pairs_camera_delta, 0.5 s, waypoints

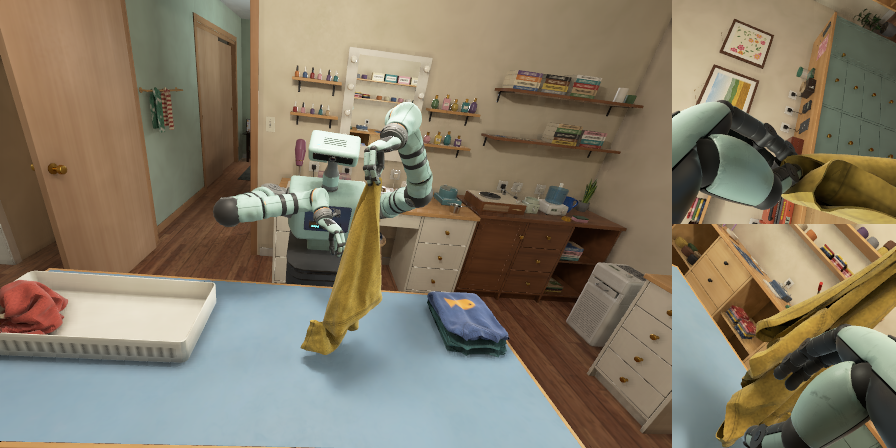R 3 91 960, 8 100 4, 45 0 -89, 43, tips 13 11 104, 18 67 105, 3 67 105. L 88 -94 674, -5 99 -9, 63 11 77, 0, tips 15 -42 100, 19 -50 106, 4 -41 103. Base. Camera 1514, 11 -91 -41

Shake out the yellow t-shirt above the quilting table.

R: position x=+22 y=+2 z=+3 rotation rx=-1.3 ry=+5.9 rz=+2.5 thumb thumb_x=+0 thumb_y=+0 thumb_z=+0 index index_x=+0 index_y=+0 index_z=+0 middle middle_x=+0 middle_y=+0 middle_z=+0 | L: position x=-9 y=+5 z=-15 rotation rx=+0.4 ry=-5.9 rz=+0.5 thumb thumb_x=+3 thumb_y=-26 thumb_z=-18 index index_x=-3 index_y=+29 index_z=-16 middle middle_x=+0 middle_y=+7 middle_z=-5 | base forward=+0 left=+0 turn_left=+0.0
